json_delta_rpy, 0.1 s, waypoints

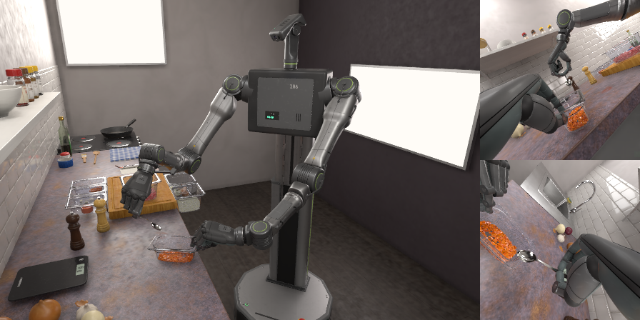R 753 -372 148, 20 -25 -95, 90 42 8, 0, tips 21 44 128, 22 63 130, 8 53 77, -12 51 68, -26 49 62. L 718 -144 63, 17 -69 -71, -24 67 -71, 0, tips 19 -45 148, 20 -65 149, 7 -53 74, -12 -51 67, -26 -50 60. Camera 1582 399 722, -87 -37 -32, -39 92 0

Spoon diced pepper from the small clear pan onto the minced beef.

{"right": {"position": {"x": -19.6, "y": -30.1, "z": -30.0}, "rotation": {"roll": 13.8, "pitch": 7.8, "yaw": -2.5}, "thumb": {"thumb_x": 0.3, "thumb_y": 2.4, "thumb_z": -1.5}, "index": {"index_x": 0.2, "index_y": -2.9, "index_z": -1.6}, "middle": {"middle_x": -0.1, "middle_y": 0.2, "middle_z": 0.7}, "ring": {"ring_x": -0.2, "ring_y": -0.6, "ring_z": 0.7}, "little": {"little_x": 0.4, "little_y": 0.0, "little_z": 0.0}}, "left": {"position": {"x": 0.3, "y": 0.4, "z": 0.4}, "rotation": {"roll": -0.1, "pitch": 0.0, "yaw": 0.0}, "thumb": {"thumb_x": 1.3, "thumb_y": -8.4, "thumb_z": -2.4}, "index": {"index_x": 1.6, "index_y": 10.9, "index_z": -4.0}, "middle": {"middle_x": -0.1, "middle_y": 0.6, "middle_z": 0.6}, "ring": {"ring_x": -0.3, "ring_y": 0.5, "ring_z": 0.1}, "little": {"little_x": 0.8, "little_y": 0.8, "little_z": 0.5}}}
